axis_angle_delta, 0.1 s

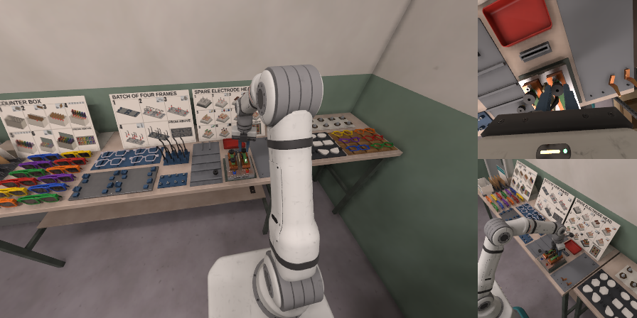R 596 10 92, 0 0 -100, -28 -96 0, 23. Base. Camera 5 136 616, 70 -12 -70, -17 -99 0

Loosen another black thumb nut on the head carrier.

position: -0.1 0.0 0.1; rotation: 0.01 0.01 1.00 2.2; gripper: 3.8
